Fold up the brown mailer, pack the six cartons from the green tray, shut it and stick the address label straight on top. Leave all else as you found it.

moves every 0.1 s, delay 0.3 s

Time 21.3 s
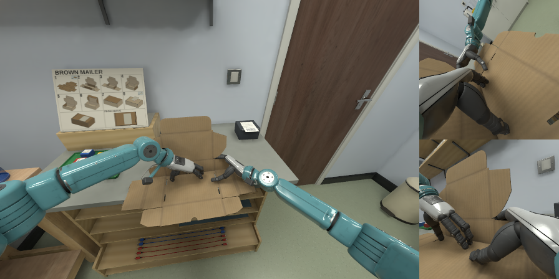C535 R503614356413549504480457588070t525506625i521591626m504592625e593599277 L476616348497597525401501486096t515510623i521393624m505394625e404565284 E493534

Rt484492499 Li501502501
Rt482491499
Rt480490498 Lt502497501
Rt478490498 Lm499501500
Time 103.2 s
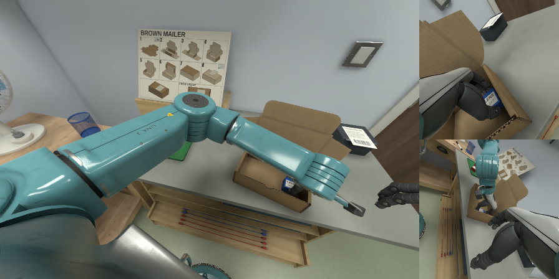C545 R598578268500600501449499586085t515497624i521597625m504597625e624544179 L567609306500600500451500413036t515480625i521429626m504429626e490550318 E529544

Lt500504500i500496500m500496500
hold
Lt500501500
Lt500499500
hold
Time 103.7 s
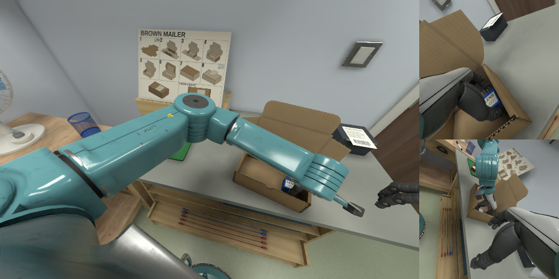C545 R598578268500600501449499586085t515497624i521597625m504597625e624544179 L567609306500600500451500413044t515484625i521425626m504425626e490551318 E529544

hold
L499480501
L495460502t500499500
L483455507
L469462513e471478518
L456473520e457482523
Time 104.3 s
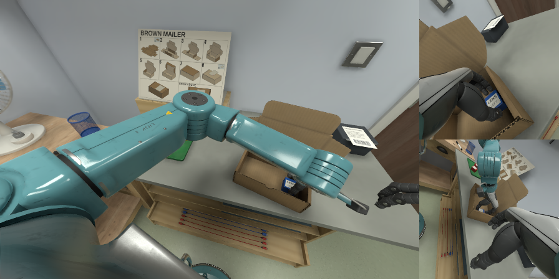C545 R598578268500600501449499586085t515497624i521597625m504597625e624544179 L566601306500600500451500413045t515483625i521424626m504423626e489547319 E529544

L448482525t500501500i500499500m500499500e448488523
L444491529e441495521
L443497531t500502500i500498500m500498500e437498516
L443501531t500503500i500497500m500497500e434501511
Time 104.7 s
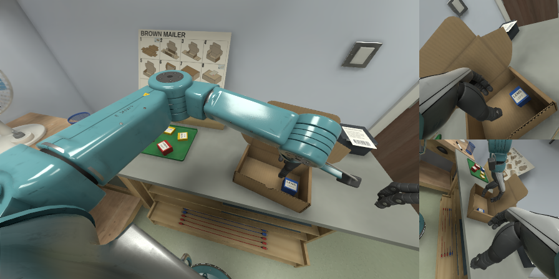C545 R598578268500600501449499586085t515497624i521597625m504597625e624544179 L553590312500600501451501413044t515483625i521424626m504423626e479540325 E529544

L443501531t500502500i500499500m500499500e431501505
L442501529499498501500t500504500i500496500m500497500e433501498
L442500528500496501500t500502500i500498500m500498500e435501492
L442500524500490500500t500504500i500495500m500495500e443501487
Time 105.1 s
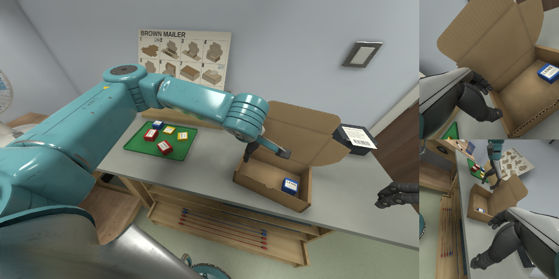C545 R598578268500600501449499586085t515497624i521597625m504597625e624544179 L526588327501600501451501413050t515486625i521421626m504421626e445539333 E529544

L443500520500483500500t500502500i500498500m500498500
L444500517500474501500t500505500i500496500m500496500
L445500516500468501500t500503500i500498500
L446500515499465501500t500504500i500497500m500497500
